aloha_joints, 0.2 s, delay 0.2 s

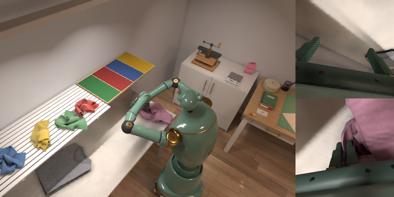R joints 116 5 -113 82 104 -78 126, 613 2 832, 37 -3 -93, -36 -92 -12, 9. L joints 123 38 -90 115 127 -132 -24, 544 199 1000, 41 29 -86, -58 82 0, 107. Torso joints 193. Base. Camera -240 1045 2302, 42 -57 -70, -75 -65 8
[2.144, 0.669, -1.562, 1.999, 2.212, -2.308, -0.423, 0.98, 2.029, 0.093, -1.976, 1.434, 1.807, -1.369, 2.195, 0.09, 0.193, 0.000, 0.000, 0.000]

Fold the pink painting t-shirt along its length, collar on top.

[2.144, 0.668, -1.562, 1.999, 2.212, -2.308, -0.423, 0.98, 2.029, 0.097, -1.976, 1.439, 1.806, -1.369, 2.196, 0.09, 0.193, 0.000, 0.000, 0.000]
